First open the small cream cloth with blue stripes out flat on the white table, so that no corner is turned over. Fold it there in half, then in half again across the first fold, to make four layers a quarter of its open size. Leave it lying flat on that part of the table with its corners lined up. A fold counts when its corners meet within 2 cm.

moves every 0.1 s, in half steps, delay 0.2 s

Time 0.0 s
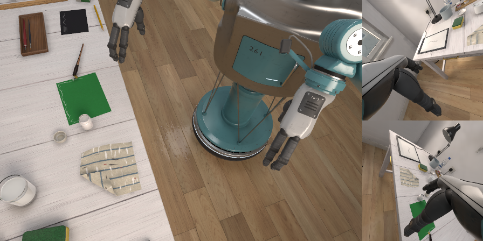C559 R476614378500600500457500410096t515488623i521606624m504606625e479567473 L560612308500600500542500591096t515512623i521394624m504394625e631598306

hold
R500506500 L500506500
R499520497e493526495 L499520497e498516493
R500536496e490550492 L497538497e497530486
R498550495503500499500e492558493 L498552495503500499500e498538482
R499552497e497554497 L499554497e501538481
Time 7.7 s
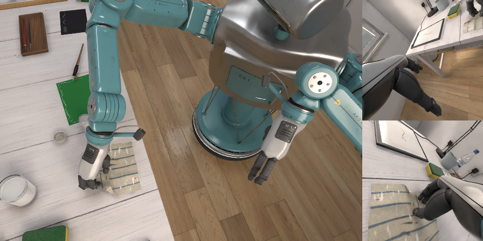C559 R458665304500600500451500413022t515528625i521565625m504566625e464596395 L560637308500600500542500591096t515512623i521394624m504394625e629617296

Rt500502500i500498500m500499500
Rt500505499i500497500
Rt501512497i500493498m500497499
Rt501516495i500491497m500495498
hold
R500500500t501511496i500493498m500496499
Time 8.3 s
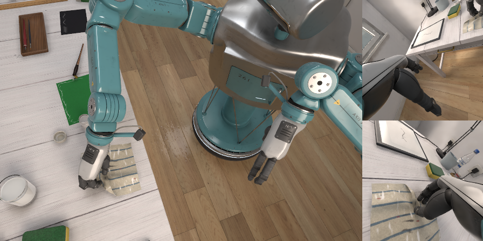C559 R458666304500600500451500413008t516538622i521559624m504563624e464597395 L560637308500600500542500591096t515512623i521394624m504394625e629617296

Rt501508497i499494498m500497499
Rt502515494i499489496m500495499
Rt502517493i499488495m500494498
Rt503520491i499485494m500493498
Rt503521490i499483493m501492497
Rt503522489
Rt504523488i500481492m501491497
Rt504525487i501480491
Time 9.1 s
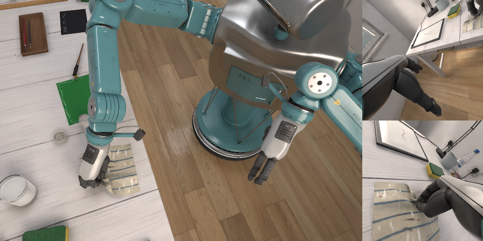C559 R458666304500600500451500413000t515543621i519557624m504558624e464597395 L560637308500600500542500591096t515512623i521394624m504394625e629617296

Rm500491496
Rt505525487i504479491m500491496
Rt505525487
Rm500491496
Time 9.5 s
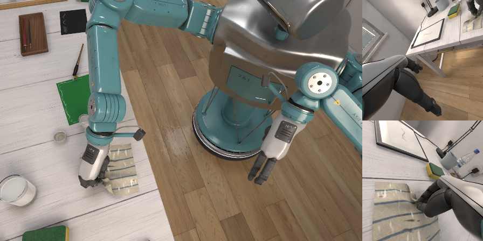C559 R457666304500600500451500413000t515544621i519557624m504557624e464597395 L560637308500600500542500591096t515512623i521394624m504394625e629617296

Rt505526487m501491496
Ri504478490
hold
Rt505526486m501490496
Ri502477490m500490495
hold
R500500500t504527486
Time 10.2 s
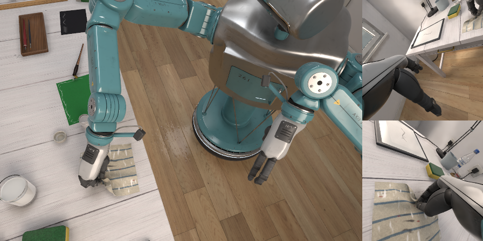C559 R457666304500600500451500413000t515544622i518557625m505557625e464597395 L560637308500600500542500591096t515512623i521394624m504394625e629617296

R500498500m501490495
R499492497i498477489m501493497
R500488496t503526486
R500484496m500495498
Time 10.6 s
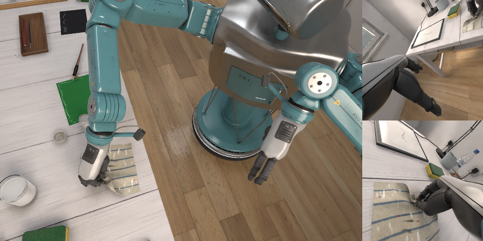C559 R457665304500600500451500413000t517546622i522557625m504551622e464596395 L560637308500600500542500591096t515512623i521394624m504394625e629617296

R499482497
R497482497i500475488m500494498
R499484497t504526486
R499488497i500474488m501495498
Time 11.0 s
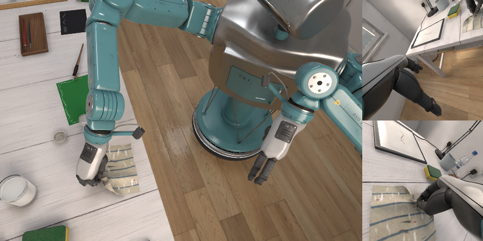C559 R457661303500600500451500413000t515547621i520558626m504550622e465595395 L560637308500600500542500591096t515512623i521394624m504394625e629617296

R498492499
Rt504526485
Rm501495497
R500500500i499474487
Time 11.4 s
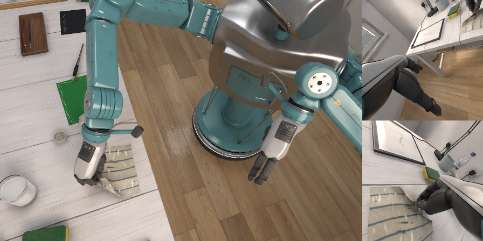C559 R457659303500600500451500413000t516547622i520557626m504549622e465595395 L560637308500600500542500591096t515512623i521394624m504394625e629617296

hold
hold
hold
hold
hold
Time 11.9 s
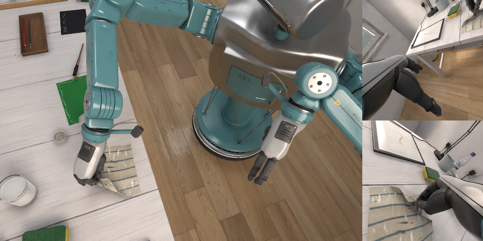C559 R457659303500600500451500413000t517548621i521558626m505550623e465595395 L560637308500600500542500591096t515512623i521394624m504394625e629617296

hold
hold
hold
hold
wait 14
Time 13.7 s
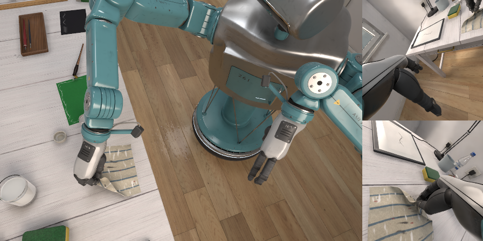C559 R457659303500600500451500413000t517548621i521558626m505550622e465595395 L560637308500600500542500591096t515512623i521394624m504394625e629617296

hold
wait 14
R499500497
R496498494
R495498490
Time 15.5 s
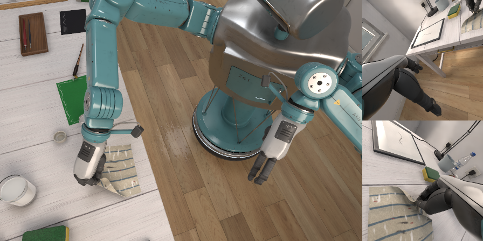C559 R457659303500600500451500413000t517548621i521558626m505550622e465595395 L560637308500600500542500591096t515512623i521394624m504394625e629617296

R494496487e497516490
R493498485e496520488
R489500483e498516489
R491498484
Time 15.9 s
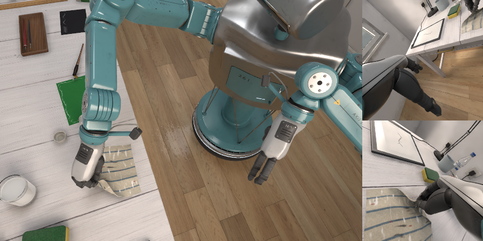C559 R456659300500600501451501413000t517548621i521558626m505550622e464597393 L560638308500600500542500591096t515512623i521394624m504394625e629617296

R492502486
R492506486
R493502489
R498500495
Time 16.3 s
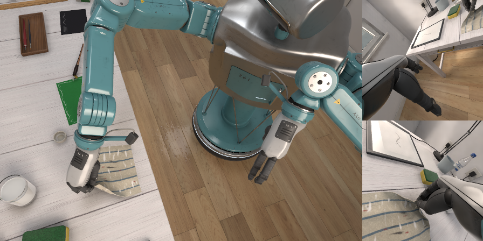C559 R454659297500600501451501413000t517548621i521558626m505550622e465599391 L560637308500600500542500591096t515512623i521394624m504394625e629617296

hold
hold
hold
hold
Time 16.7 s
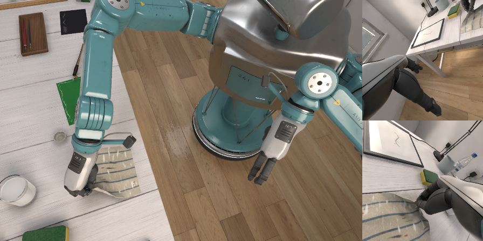C559 R453659296500600500451500413000t517548621i521558626m505550622e465599389 L560637308500600500542500591096t515512623i521394624m504394625e629617296

R498500495
R497502490
R495506485
R492508482e502518484
R491510479e501526481
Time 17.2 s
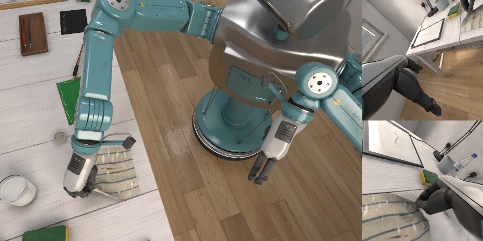C559 R453660295500600500451500413000t517548621i521558626m505550622e466600387 L560637308500600500542500591096t515512623i521394624m504394625e629617296

R489512479e502524482
R489508483
R492512486
R493514489
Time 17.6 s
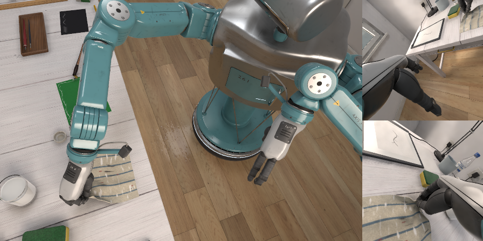C559 R451661291500600501451501413000t517548621i521558626m505550622e466604384 L560637308500600500542500591096t515512623i521394624m504394625e629617296

R496506492t503525486
R500500496t501516491i499480491m499498498
R498500493t499501499i500491496m499503501
R496496492t498484503i499504499m499512503
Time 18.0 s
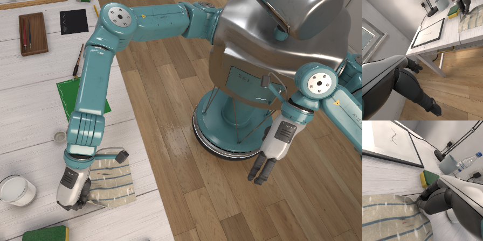C559 R449663288500600500451500413000t517548621i521558626m505550622e467606382 L560637308500600500542500591096t515512623i521394624m504394625e629617296

R495492490t497488503i498500499m500508503
R494486487t498482503i498506499m500512502e502516490
R496484488t500485501i500511500m500511501e499522491
R495480492t500489500m500510500e498518495
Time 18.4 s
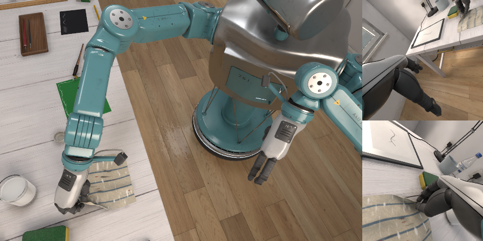C559 R449662287500600500451500413007t515536624i521558625m504559625e468607379 L560637308500600500542500591096t515512623i521394624m504394625e629617296

R497474497e500510496
R498484499t500499500
hold
hold
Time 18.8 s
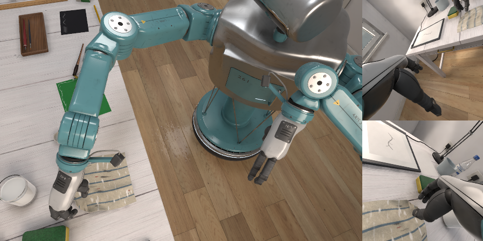C559 R448658285500600500451500413030t515524624i521569625m504569625e468610379 L560637308500600500542500591096t515512623i521394624m504394625e629617296

R501502498
Ri500499500m500499500
R502498501
R505500504t500502500m500498500
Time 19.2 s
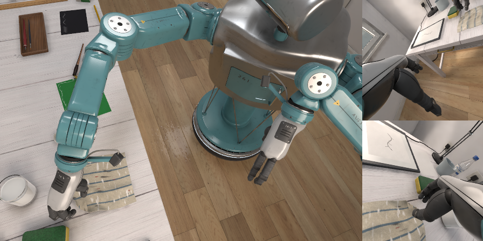C559 R448658285500600500451500413030t515524624i521569625m504570625e468610379 L560637308500600500542500591096t515512623i521394624m504394625e629617296

R505502508497498501500t500504499m500499500
R506502513t501509498i500496499m500498499
R510506514497498501500t500502500i500497500m500498500
R512508515497496501500t501506499i500497500m500498500
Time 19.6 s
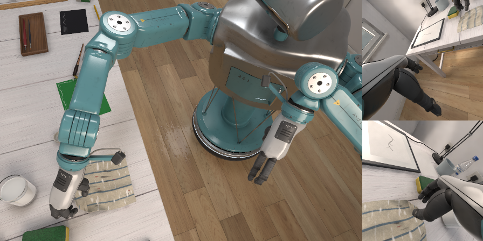C559 R449658286499600499452499413026t515527624i521568625m504568625e467609381 L560637308500600500542500591096t515512623i521394624m504394625e629617296

R510510514497496501500t500498501i500501501m500499501
R510512514497496501500t500502501i500497501m500496501
R510514512497496503500i500496500m500496500
R508516512t500505499i500495499m500497499
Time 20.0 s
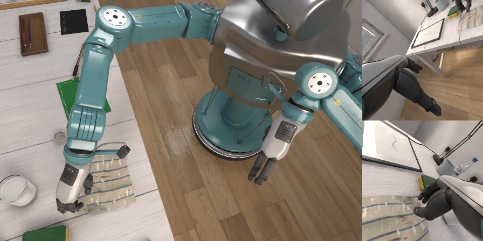C559 R451660289498600497454497411020t516531624i521566625m504566625e464609386 L560637308500600500542500591096t515512623i521394624m504394625e629617296

R505518508496498500500t500502500i500497500m500497500
R504520506496496500500t500506498i500497499m500498499
R502518505t501514495i499491497m500495498
R503516503497498501500t499501500i500498500m500497500
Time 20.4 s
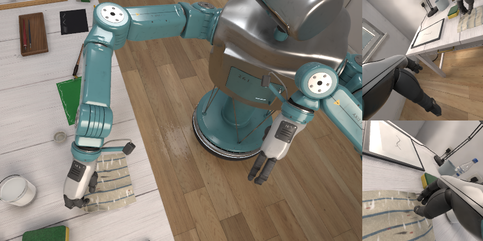C559 R452663291497600494456494411013t516534624i521561625m504562625e462611389 L560637308500600500542500591096t515512623i521394624m504394625e629617296

R504512501t500502500i500498500m500499500
R500508500t499492503i501504502m500501501
Rt500501500i500499500m500499500
Rt501511496i500492497m500495498
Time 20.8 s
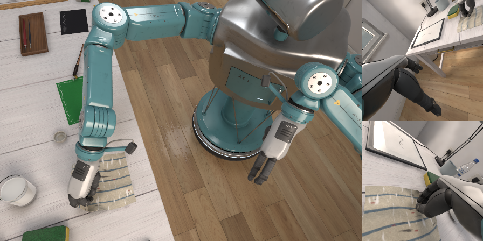C559 R453666292497600493457492410004t516539623i521557624m504559625e461611390 L560637308500600500542500591096t515512623i521394624m504394625e629617296

Rt500499501i500499500m500500501
R500504500t500505499i500496499m500499500
Rt499492503i500505502m500503502
R498502495502498501500i500504501m500502501
